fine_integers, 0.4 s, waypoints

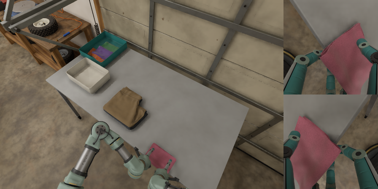R 489 -66 825, 50 0 -87, -87 -1 -50, 57, tips 0 -78 148, 13 8 147, -14 8 147. L 491 66 827, 51 0 -86, 86 1 51, 50, tips 0 69 149, 13 -8 147, -13 -8 146. Base. Camera 273 -50 1959, 45 33 -83, 59 -81 0
48891,-6604,82504,-19385,19187,-5167,5667,0,-7789,14821,1335,782,14670,-1370,754,14675,49125,6634,82688,19155,19285,5276,5030,0,6854,14877,1349,-806,14656,-1314,-764,14644,0,0,0

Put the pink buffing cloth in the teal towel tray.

49006,-6613,83500,-19383,19202,-5165,6120,0,-8559,14573,1370,817,14671,-1414,802,14670,49172,6719,83712,19160,19293,5273,5099,0,6985,14876,1289,-728,14656,-1353,-815,14646,-15,-3,0
